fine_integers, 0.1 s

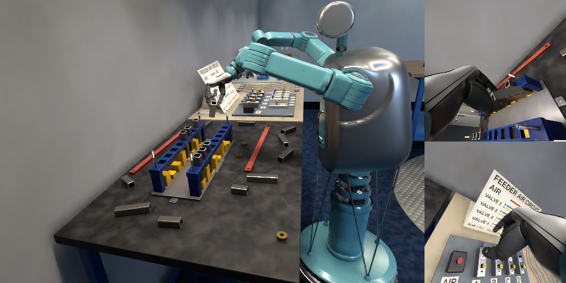R 558 -389 221, 0 0 -100, 90 -43 0, 28, tips 15 17 124, 15 76 125, 7 44 74. L 597 78 191, 8 39 -92, -93 -30 -21, 10, tips 15 -29 124, 15 -63 125, 6 -45 63. Base. Camera 243 1163 502, 30 -87 -39, -95 -29 -8
55758,-38930,22136,26564,16735,0,2807,1535,1707,12406,1531,7633,12512,652,4394,7406,59657,7830,19097,-22580,15834,2237,957,1514,-2935,12426,1522,-6293,12505,638,-4491,6271,0,0,0

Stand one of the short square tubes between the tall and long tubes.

55722,-38920,22204,26558,16730,5,2788,1520,1719,12406,1594,7632,12516,653,4395,7417,62474,12126,20758,-21173,16221,2178,0,1899,-6091,11078,2112,-3372,11170,635,-4497,6268,1,14,1
